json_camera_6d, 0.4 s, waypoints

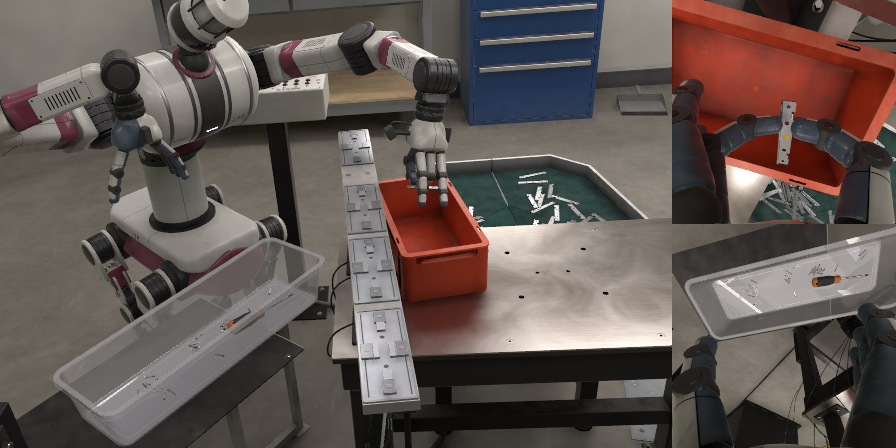R -388 -86 1415, 8 86 50, 73 -39 56, 126, tips 0 -75 145, 23 74 147, 0 74 147, -23 74 147. L 170 -77 1447, -12 93 33, -30 -36 88, 7, tips 0 15 128, 23 -78 145, 0 -9 132, -23 -84 143. Camera 1045, -8 -86 -50
{"right": {"position": [-0.388, -0.086, 1.415], "rotation": [-0.678, -0.315, 0.664, 0.730, -0.392, 0.560], "gripper": 0.126, "thumb": [0.000, -0.075, 0.145], "index": [0.023, 0.074, 0.147], "middle": [0.000, 0.074, 0.147], "ring": [-0.023, 0.074, 0.147]}, "left": {"position": [0.170, -0.077, 1.447], "rotation": [-0.945, -0.004, -0.327, -0.304, -0.355, 0.884], "gripper": 0.007, "thumb": [0.000, 0.015, 0.128], "index": [0.023, -0.078, 0.145], "middle": [0.000, -0.009, 0.132], "ring": [-0.023, -0.084, 0.143]}}

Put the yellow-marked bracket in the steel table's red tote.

{"right": {"position": [-0.388, -0.086, 1.415], "rotation": [-0.678, -0.315, 0.664, 0.730, -0.392, 0.560], "gripper": 0.126, "thumb": [0.000, -0.075, 0.145], "index": [0.023, 0.074, 0.147], "middle": [0.000, 0.074, 0.147], "ring": [-0.023, 0.074, 0.147]}, "left": {"position": [0.178, -0.021, 1.482], "rotation": [-0.945, -0.005, -0.327, -0.304, -0.355, 0.884], "gripper": 0.000, "thumb": [0.000, 0.010, 0.125], "index": [0.023, -0.078, 0.145], "middle": [0.000, 0.000, 0.126], "ring": [-0.023, -0.089, 0.140]}}
